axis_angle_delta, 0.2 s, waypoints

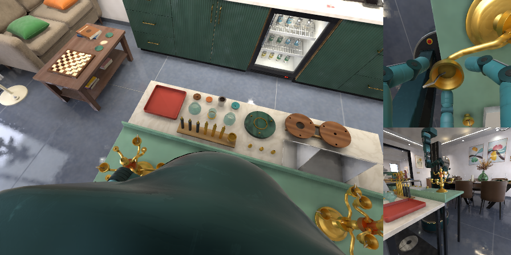R 68 309 928, 2 0 -100, 78 -62 1, 55, tips 0 -36 152, 31 18 153, -31 18 153. Base. Camera 91 18 1719, 44 13 -89, 28 -96 0

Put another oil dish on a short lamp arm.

position: 0.0 0.0 1.6; gripper: 5.5; thumb: 0.0 0.1 0.0; index: 0.0 0.0 0.0; middle: 0.0 0.0 0.0
base: 0.0 0.0 0.0
